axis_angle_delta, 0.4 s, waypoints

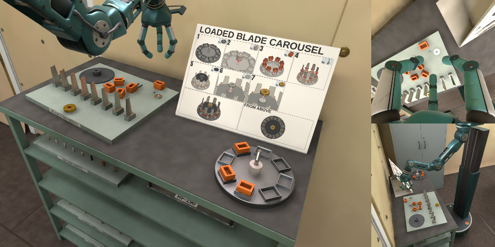R 636 -68 176, 2 -5 -100, -96 -29 0, 46, tips 0 -32 153, 27 15 153, -27 16 152. Base. Camera -165 -396 523, 77 22 -59, 30 -95 4

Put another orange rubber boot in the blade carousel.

position: 3.4 1.7 -4.3; rotation: 0.68 0.23 -0.70 4.0; gripper: 4.6; index: 0.0 0.0 0.0; middle: -0.1 0.0 0.0
base: 0.0 0.0 0.0
